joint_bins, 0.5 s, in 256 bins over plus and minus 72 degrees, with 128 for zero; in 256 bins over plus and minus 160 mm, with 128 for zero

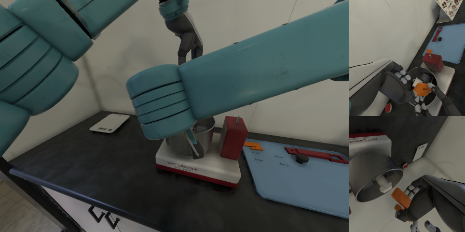R joints 145 8 -102 114 61 -89 8, 522 -32 313, 76 -63 -16, 54 76 -37, 48, tips 15 15 125, 21 77 125, 5 77 125. L joints 134 -5 -70 38 95 -97 12, 544 -39 390, -15 7 -99, -77 62 16, 33, tips 15 -23 124, 21 -71 125, 5 -71 125. Torso joints 222. Base. Head 0 29. Camera 195 0 451, 87 0 -49, 0 -100 0

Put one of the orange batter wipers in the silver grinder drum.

128 128 128 128 128 128 128 88 128 128 128 128 128 128 128 128 128 125 135 123 144 131 132 137 70 128 122 127 128 131 127 128 130 127 129 128 128 128 128 128
